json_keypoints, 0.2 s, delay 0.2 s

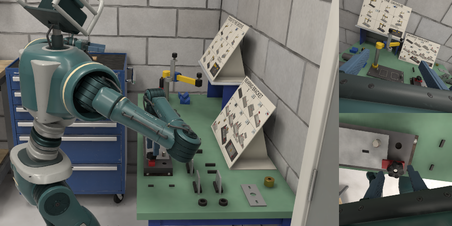R 312 -163 90, -1 1 -100, -17 -99 -1, 51. L 386 400 357, 87 -48 -12, -47 -88 8, 110. Base. Camera -418 -1258 750, 55 75 -36, 82 -58 4
{"right": {"points": [313.7, -164.2, 209.8, 318.4, -127.7, 90.2, 306.4, -197.8, 89.5]}, "left": {"points": [281.9, 457.3, 372.2, 355.5, 342.8, 362.5, 416.9, 456.9, 352.1]}, "base": [0.0, 0.0, 0.000]}

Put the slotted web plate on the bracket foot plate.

{"right": {"points": [349.3, -210.8, 238.6, 349.5, -159.6, 124.4, 369.9, -227.2, 116.3]}, "left": {"points": [281.9, 457.2, 372.2, 355.4, 342.7, 362.6, 416.9, 456.8, 352.1]}, "base": [0.0, -0.1, 0.000]}
